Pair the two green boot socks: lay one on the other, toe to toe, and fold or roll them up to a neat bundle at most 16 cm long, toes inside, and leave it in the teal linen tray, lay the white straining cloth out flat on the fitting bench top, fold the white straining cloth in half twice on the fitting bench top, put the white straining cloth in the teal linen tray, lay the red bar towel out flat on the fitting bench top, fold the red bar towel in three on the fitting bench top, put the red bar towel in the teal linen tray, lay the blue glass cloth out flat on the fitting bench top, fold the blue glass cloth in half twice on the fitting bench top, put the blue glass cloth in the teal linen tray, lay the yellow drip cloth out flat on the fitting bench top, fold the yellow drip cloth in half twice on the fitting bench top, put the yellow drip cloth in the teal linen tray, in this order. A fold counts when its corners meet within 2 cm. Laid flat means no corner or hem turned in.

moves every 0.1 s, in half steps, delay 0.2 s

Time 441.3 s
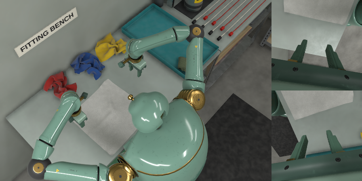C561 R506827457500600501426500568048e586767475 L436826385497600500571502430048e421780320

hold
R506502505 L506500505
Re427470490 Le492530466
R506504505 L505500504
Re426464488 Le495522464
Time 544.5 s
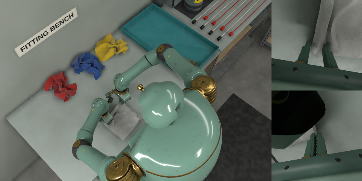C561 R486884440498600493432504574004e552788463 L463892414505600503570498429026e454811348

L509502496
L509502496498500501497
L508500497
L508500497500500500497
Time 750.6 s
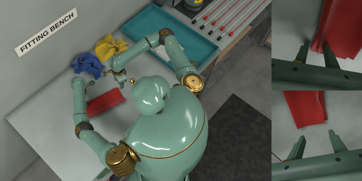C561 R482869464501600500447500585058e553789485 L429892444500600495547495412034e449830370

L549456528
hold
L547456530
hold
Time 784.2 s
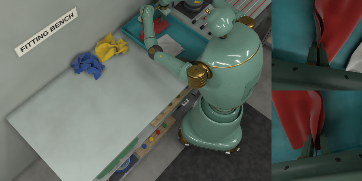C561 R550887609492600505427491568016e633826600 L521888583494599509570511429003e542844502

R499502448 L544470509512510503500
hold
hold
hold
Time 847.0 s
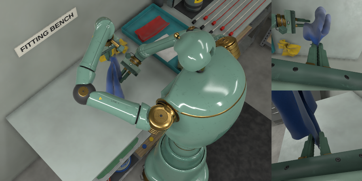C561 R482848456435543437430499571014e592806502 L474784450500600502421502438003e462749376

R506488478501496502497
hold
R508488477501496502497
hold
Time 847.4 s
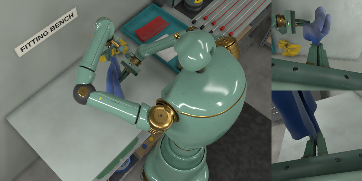C561 R482848456435543437430499571005e592806502 L474784450500600502421502438003e462749376

hold
hold
hold
R506488478501496502506
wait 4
R515482486503496500500 L518504494501502504500
R521478494506498498500 L517510492501496504500
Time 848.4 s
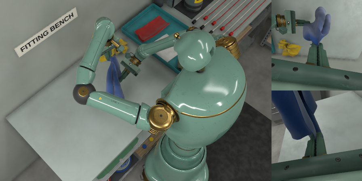C561 R482848456436543437430499571002e592806502 L474784450500600502421502438003e462749376

R528474501509498496500 L518516491501488502500
R533470508510496493500 L522520489501482502500
R538466511511496492500 L524522489501478502500
R543462510513496490500 L524522489501476502500
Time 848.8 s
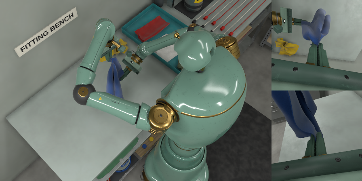C561 R485846459436546439430499572002e594803505 L474786450500600502426501432003e462750376

R544464509512496489500 L525522486501474502500
R545468506513496488500 L522520483501472502500
R546468501515496486500 L522518486501472502500
R546468498518496484500 L523520488501472502500
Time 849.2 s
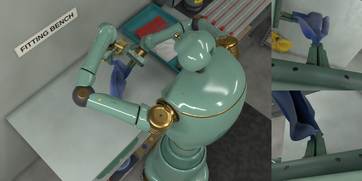C561 R492840466440555443431498572002e600793512 L475791449499600502444501417003e461751374

R543470498518496484500e474458505 L525520486501472502500
R543472498517496482500 L522520483501472502500
R543472498518496481500 L524520482500472500500
R544474499518496481500 L525520484500472500500
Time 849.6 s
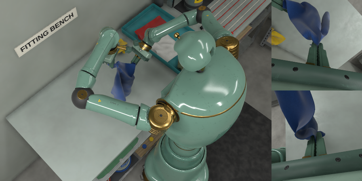C561 R500834471446567449430498572002e603781516 L477796447499600502466501406003e461751372

R544472499517496482500 L525518484500470500500
R543472498517494482500 L522516483500470500500
R540474497517494482500 L522516483500470500500
R539474498518496481500 L525516484500470500500
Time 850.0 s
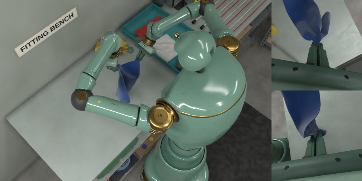C561 R508828474455579458430498571002e606770518 L479800445498600501491501400003e460751370

R538476497518496481500 L525516484500470500500
R538476494518496481500 L525516484501470502500
R537478492518496481500e457470490 L524516485500470500500
R537480490518496481500 L522514486500470500500
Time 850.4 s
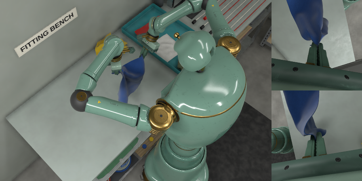C561 R515822477466588468429498571002e606760519 L482804442498600501516501401003e460750369

R537480490518496481500 L521514484500468500500
R536478488517496482500 L524512485500468500500
R536478488517496480500 L524512485500468500500
R535480486517496480500 L524512485500468500500
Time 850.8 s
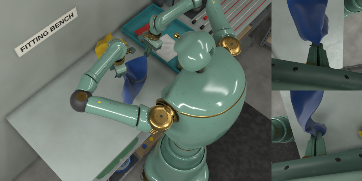C561 R521817478477595480429498570002e604750517 L485807440498600500540501408003e460750368

R530482487517498482500 L521512484500470500500
R524484489515498486500 L519510486500474500500
R520486490512498489500 L517508490500480500500
R514490489508498491500 L514506492500486500500
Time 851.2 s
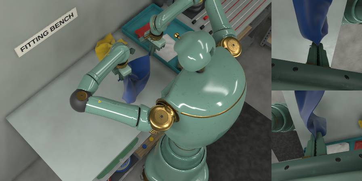C561 R528813478490599492428498569002e601741514 L488810437498600499561501421003e460748367

L509502496500492500500
hold
R501500494
hold
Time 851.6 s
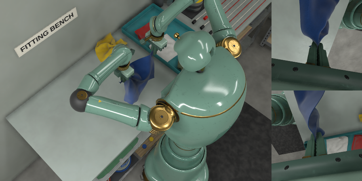C561 R531811477496600498427499568002e598736512 L490811436498600499570501429003e460747367

hold
hold
hold
hold
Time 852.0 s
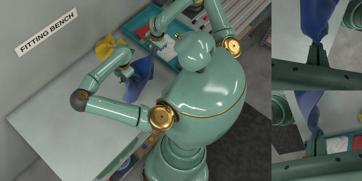C561 R531811477496600498427499568002e598736512 L490811436498600499570501429003e460747367

hold
hold
hold
hold
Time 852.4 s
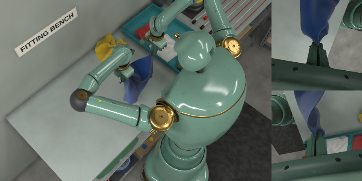C561 R531811477496600498427499568002e598736512 L490811436498600499570501429003e460747367

hold
hold
hold
hold
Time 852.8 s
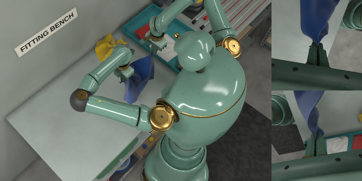C561 R531811477496600498427499568002e598736512 L490811436498600499570501429003e460747367

hold
hold
hold
hold
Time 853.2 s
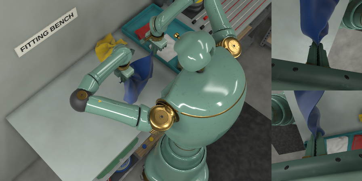C561 R531811477496600498427499568002e598736512 L490811436498600499570501429003e460747367

hold
hold
hold
hold
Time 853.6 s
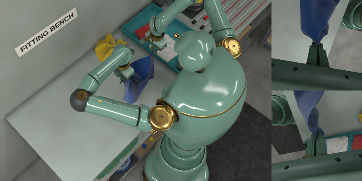C561 R531811477496600498427499568002e598736512 L490811436498600499570501429003e460747367

hold
hold
hold
hold
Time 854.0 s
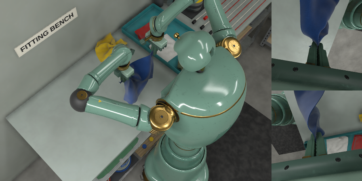C561 R531811477496600498427499568002e598736512 L490811436498600499570501429003e460747367

hold
hold
hold
hold
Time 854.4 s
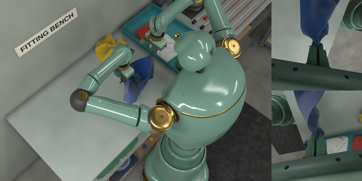C561 R531811477496600498427499568002e598736512 L490811436498600499570501429003e460747367

hold
hold
hold
R504500495 L502500496
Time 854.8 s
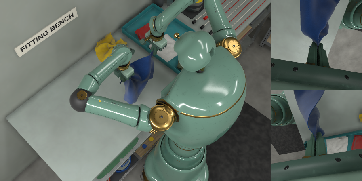C561 R531811477496600498427499568002e598736512 L490811436498600499570501429003e460747367

R506500498 L498500494
R507500500 L497500490
R508500501 L499498488
R508502501 L498498491
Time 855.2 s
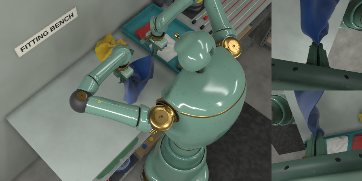C561 R531811477496600498427499568002e599737512 L489811435498600499570501429003e460748367

R508502501 L498498491
R508502501 L498500491
R508500501 L498500491
R508500501 L500500490
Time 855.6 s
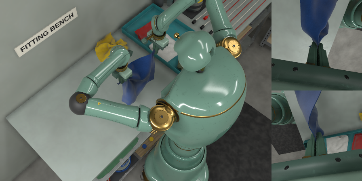C561 R533811479496600498427499568002e601737513 L488811434498600499570501429003e460748364

R508498501499502498500 L501500492502500499500
R507498500 L500500493
R506500501 L498500491
R506502501 L498500491501500502500
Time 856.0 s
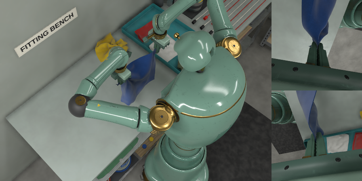C561 R535811480497600497427500569002e603738514 L486811433498600500570501429003e459748362

R508502501 L500500490
R508500501 L500500490
R508500501 L499500488
R508500501 L499500488
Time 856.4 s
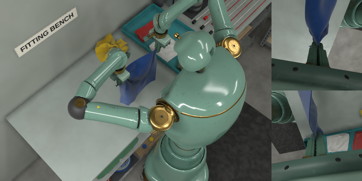C561 R536811482497600497427500569002e605738514 L485811431498600500571502429003e459749360

R508502501 L497500490
L500500493
R502500496
hold
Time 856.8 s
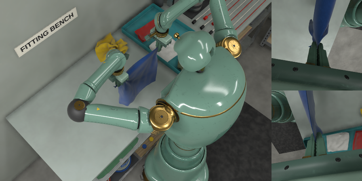C561 R537812483497600497427500569002e608739515 L483811429498600500571502429003e459749358

hold
hold
hold
hold
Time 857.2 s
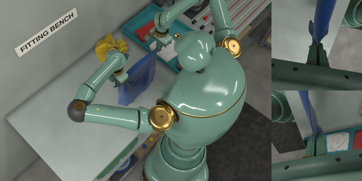C561 R537812483497600497427500569002e608739515 L483811429498600500571502429003e459750357

hold
hold
hold
hold
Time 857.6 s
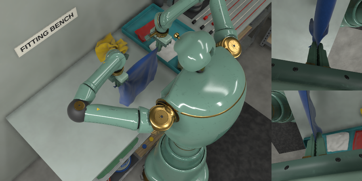C561 R537812483497600497427500569002e608739515 L483811429498600500571502429003e459750357

hold
hold
hold
hold
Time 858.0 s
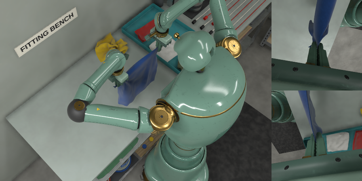C561 R537812483497600497427500569002e608739515 L483811429498600500571502429003e459750357

hold
hold
hold
hold
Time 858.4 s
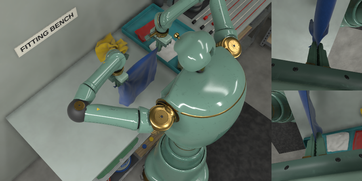C561 R537812483497600497427500569002e608739515 L483811429498600500571502429003e459750357

hold
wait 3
R505500496 L504498495
R506500498 L502498493
R507500500 L502498493
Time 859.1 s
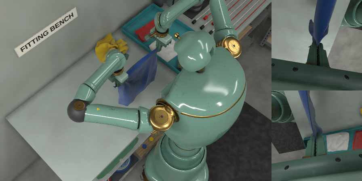C561 R537812483497600497427500569002e608739515 L483811429498600500571502429003e459750357

R507500500 L501498492
R502500493 L506500498
hold
L506500498
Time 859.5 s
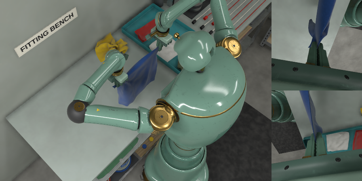C561 R538812484497600497427500569002e609739515 L483811429498600500571502429003e459750356

hold
hold
hold
R501500494
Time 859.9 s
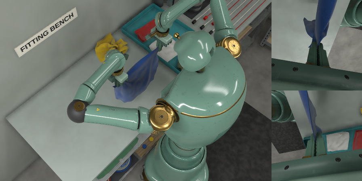C561 R538812484497600497427500569002e609739515 L483811429498600500571502429003e459749357

hold
hold
hold
hold
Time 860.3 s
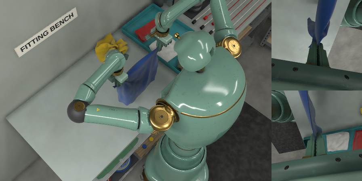C561 R538812484497600497427500569002e608739515 L483811429498600500571502429003e459749357

hold
hold
hold
hold
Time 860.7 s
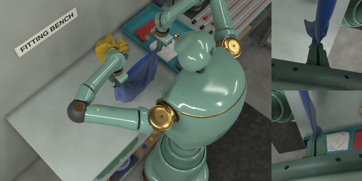C561 R538812484497600497427500569002e608739515 L483811429498600500571502429003e459749357

hold
hold
hold
hold
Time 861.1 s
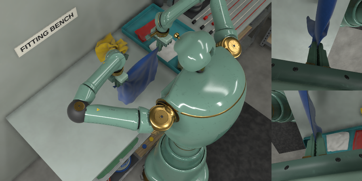C561 R538812484497600497427500569002e608739515 L483811429498600500571502429003e459749357

hold
hold
hold
hold
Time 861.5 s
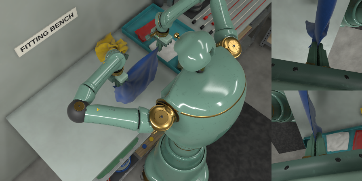C561 R538812484497600497427500569002e608739515 L483811429498600500571502429003e459749357

hold
hold
hold
hold
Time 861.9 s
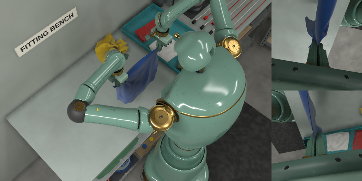C561 R538812484497600497427500569002e608739515 L483811429498600500571502429003e459749357

hold
hold
hold
hold
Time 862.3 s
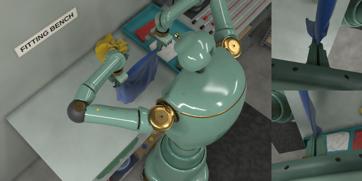C561 R538812484497600497427500569002e608739515 L483811429498600500571502429003e459749357

hold
R502498493 L508500497500496500500
R506496491499500498500 L511500494499490498500
R508496487498500497500 L514498492499486498500
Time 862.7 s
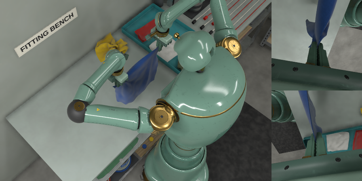C561 R538812484497600497427500569002e608739515 L483811429498600500571502429003e459749357

R510496483498500497500 L516498488496482498500
R512498479498498497500 L518496487496478498500
R513498478498498497500 L519496488496474498500
R512496479496500495500 L519498488496474498500
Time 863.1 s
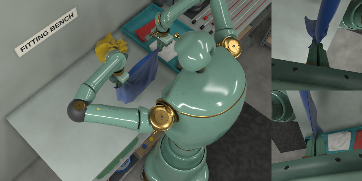C561 R539811483498600496428502569002e609739515 L485811428499600498578500437003e459748357

R513496480495500496500 L519498488495474496500
R511496482495500496500 L519496488495474496500
R511496482496500495500 L519496488495474496500
R511498482496500495500 L519496488496474498500
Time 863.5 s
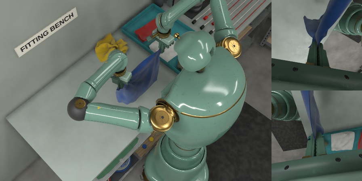C561 R541810479501600493427506568002e609738514 L487811426502600495588496453003e460745357

R512498483498500497500 L518496487496474498500
R512498483498500497500 L516498488496474498500
R511498482498500497500 L516498488494474499500
R511498482495500496500 L516498488494474499500
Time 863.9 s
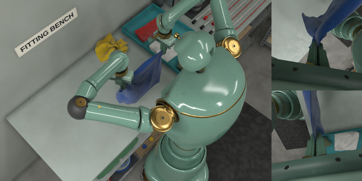C561 R544810477504599490427510568002e609738514 L490810423505600492596493472003e460743357

R511496482 L515498486494474499500
R512496483498500497500 L513498488494474499500
R514496485498500497500 L515498486494474499500
R514496485496500495500 L515498486493474500500
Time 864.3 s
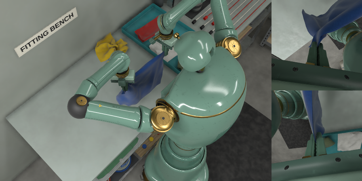C561 R546809474506599488428513568002e609737514 L493810421507599489599492491003e461740357

R512496483496500495500 L513496488493474500500
R512498483498500497500 L515498486494474499500
R514500485498500497500 L514498485494474499500
R514498485498500497500 L512498486494476499500
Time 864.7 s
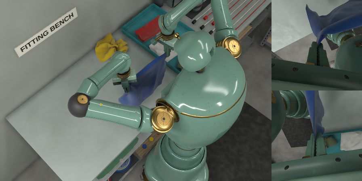C561 R549808472509599485428517567002e609737514 L495809419510599486599492511003e462737357

R512498486498500497500 L512498489494478499500
R509500488 L510498490496482501507
R506500491499500498500 L507498492497486502500
hold
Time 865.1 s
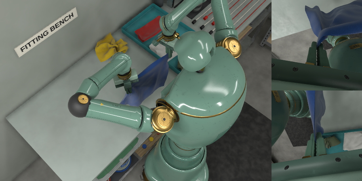C561 R551808470511598483428519567002e610737514 L498808416513598484595492529004e463736356

R502500496 L505500496500498500500
hold
hold
hold
